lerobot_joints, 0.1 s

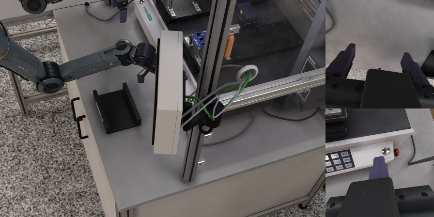R joints 25 -3 2 81 34 -60 -38, 685 -332 172, 63 -24 -74, -9 -97 24, 0. L joints 32 -13 -4 80 -21 -115 29, 575 102 202, 0 0 -100, 0 -100 0, 94. Torso joints 495. Camera 164 -1332 1486, 25 55 -80, 94 -35 6
{"right_j1.pos": 25.1, "right_j2.pos": -2.7, "right_j3.pos": 1.6, "right_j4.pos": 80.7, "right_j5.pos": 34.4, "right_j6.pos": -60.3, "right_j7.pos": -38.0, "right_grip.pos": 0, "left_j1.pos": 32.3, "left_j2.pos": -12.6, "left_j3.pos": -3.7, "left_j4.pos": 79.9, "left_j5.pos": -20.9, "left_j6.pos": -114.8, "left_j7.pos": 29.0, "left_grip.pos": 100, "t1.pos": 495.3}

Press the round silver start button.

{"right_j1.pos": 28.1, "right_j2.pos": -4.2, "right_j3.pos": 10.1, "right_j4.pos": 74.7, "right_j5.pos": 27.7, "right_j6.pos": -59.3, "right_j7.pos": -35.1, "right_grip.pos": 0, "left_j1.pos": 32.2, "left_j2.pos": -12.6, "left_j3.pos": -3.6, "left_j4.pos": 80.0, "left_j5.pos": -20.9, "left_j6.pos": -114.8, "left_j7.pos": 29.0, "left_grip.pos": 100, "t1.pos": 495.3}
